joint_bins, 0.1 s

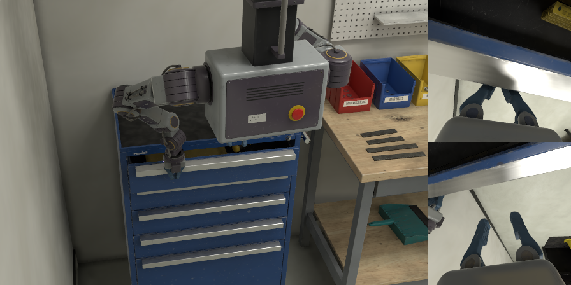R joints 93 1 44 90 35 -18 3, 303 -28 206, -25 16 -95, -6 -99 -15, 36. L joints 58 33 66 84 37 29 -50, 334 190 81, 19 -1 -98, -7 -100 0, 0. Torso joints 740. Base. Camera -1368 526 1363, 80 -23 -55, -27 -96 1

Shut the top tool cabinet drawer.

128 128 128 128 128 128 128 127 130 122 128 116 129 121 126 2 128 128 128 128
